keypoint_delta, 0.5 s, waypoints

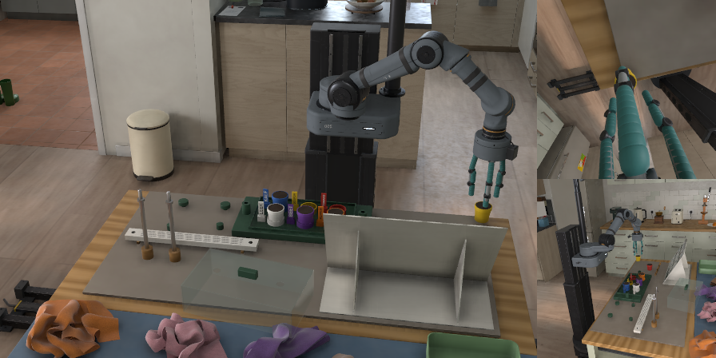R 619 1049 1782, 0 100 0, -94 0 -33, 67. Base. Camera 1141, -1 48 88, 100 2 0

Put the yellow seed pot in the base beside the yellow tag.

R500540498 B500500500
